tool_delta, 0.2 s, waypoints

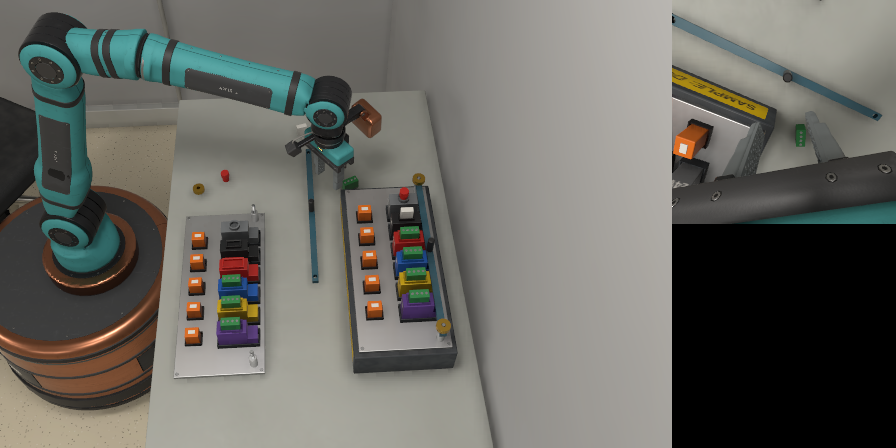R -14 1223 1032, -1 100 -1, -66 0 75, 50. Camera 1338, 0 81 59, 100 0 0

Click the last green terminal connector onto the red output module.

R443511522499499518500
